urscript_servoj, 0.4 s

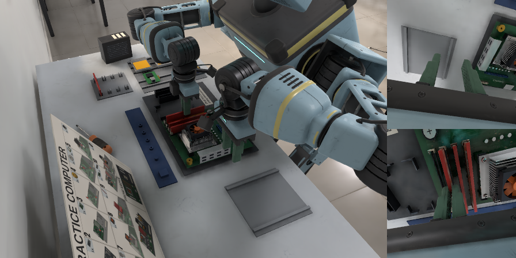R joints 115 21 -83 123 -93 97 -79, 363 -39 80, 0 0 -100, 0 100 0, 5. L joints 145 63 -98 135 107 -92 72, 360 254 162, 0 -1 -100, 1 -100 1, 39. Torso joints 353. Base. Camera 659 735 732, -29 -69 -66, -92 40 -2
servoj([2.0025, 0.3681, -1.4565, 2.1448, -1.6161, 1.6883, -1.3747]) # right
rq_move(244) # right
servoj([2.5292, 1.1065, -1.7155, 2.3591, 1.8723, -1.5980, 1.2506]) # left
rq_move(165) # left
set_torso([0.353])
set_base([0.000, 0.000, 0.0000])

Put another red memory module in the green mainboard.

servoj([1.9999, 0.3674, -1.4593, 2.1427, -1.6208, 1.6865, -1.3769]) # right
rq_move(245) # right
set_base([0.000, 0.000, 0.0001])
